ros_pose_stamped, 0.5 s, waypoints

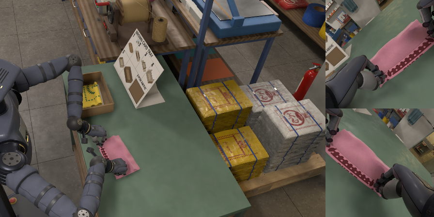R 493 -155 856, 3 3 -100, 94 34 4, 0, tips 14 44 123, 23 49 125, 4 47 123, -10 40 60, -21 40 55. L 454 40 856, 5 -1 -100, -100 -6 -5, 0, tips 16 -44 123, 23 -49 125, 8 -47 124, -10 -40 59, -21 -40 54. Base. Camera 245 -1033 2270, 31 62 -72, 93 -34 11
right_pose: {position: {x: 0.4933, y: -0.1546, z: 0.8560}, orientation: {x: 0.575, y: 0.818, z: 0.020, w: 0.005}}
right_gripper: {position: 0.0000}
right_thumb: {thumb_x: 0.0145, thumb_y: 0.0442, thumb_z: 0.1229}
right_index: {index_x: 0.0227, index_y: 0.0494, index_z: 0.1252}
right_middle: {middle_x: 0.0043, middle_y: 0.0475, middle_z: 0.1231}
right_ring: {ring_x: -0.0096, ring_y: 0.0400, ring_z: 0.0604}
right_little: {little_x: -0.0209, little_y: 0.0400, little_z: 0.0547}
left_pose: {position: {x: 0.4542, y: 0.0396, z: 0.8562}, orientation: {x: -0.729, y: 0.684, z: -0.024, w: 0.015}}
left_gripper: {position: 0.0000}
left_thumb: {thumb_x: 0.0159, thumb_y: -0.0436, thumb_z: 0.1234}
left_index: {index_x: 0.0228, index_y: -0.0493, index_z: 0.1254}
left_middle: {middle_x: 0.0075, middle_y: -0.0468, middle_z: 0.1237}
left_ring: {ring_x: -0.0096, ring_y: -0.0400, ring_z: 0.0594}
left_little: {little_x: -0.0211, little_y: -0.0401, little_z: 0.0538}
base: {forward: 0.0000, left: 0.0000, turn_left: 0.000}

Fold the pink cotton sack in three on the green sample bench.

right_pose: {position: {x: 0.4942, y: -0.1557, z: 0.8877}, orientation: {x: 0.570, y: 0.821, z: 0.025, w: 0.007}}
right_thumb: {thumb_x: 0.0172, thumb_y: 0.0623, thumb_z: 0.1143}
right_index: {index_x: 0.0200, index_y: 0.0390, index_z: 0.1207}
right_middle: {middle_x: 0.0048, middle_y: 0.0414, middle_z: 0.1198}
right_ring: {ring_x: -0.0095, ring_y: 0.0412, ring_z: 0.0571}
right_little: {little_x: -0.0212, little_y: 0.0408, little_z: 0.0521}
left_pose: {position: {x: 0.4546, y: 0.0394, z: 0.8880}, orientation: {x: -0.729, y: 0.684, z: -0.024, w: 0.015}}
left_gripper: {position: 0.0005}
left_thumb: {thumb_x: 0.0176, thumb_y: -0.0634, thumb_z: 0.1139}
left_index: {index_x: 0.0198, index_y: -0.0369, index_z: 0.1196}
left_middle: {middle_x: 0.0054, middle_y: -0.0393, middle_z: 0.1192}
left_ring: {ring_x: -0.0105, ring_y: -0.0412, ring_z: 0.0571}
left_little: {little_x: -0.0211, little_y: -0.0410, little_z: 0.0518}
